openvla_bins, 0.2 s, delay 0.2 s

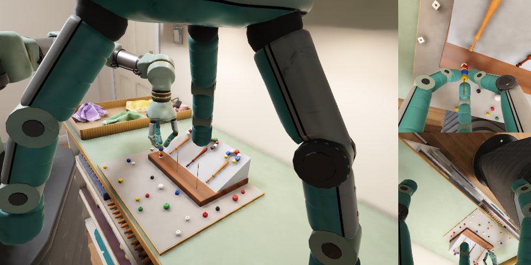R -9 32 142, -7 91 41, -79 -30 54, 142, tips 0 -82 147, 71 41 147, -71 41 147. L -127 34 784, -7 91 41, 100 8 -1, 12, tips 0 14 147, 12 -7 146, -13 -7 147. Base. Camera 448, 7 -91 -41

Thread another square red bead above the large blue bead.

128 128 128 128 128 128 255 128 128 128 128 128 128 128 128 128 128 128 128 128 128 128 39 128 128 128 128 127 129 128 128 128 128 128 128
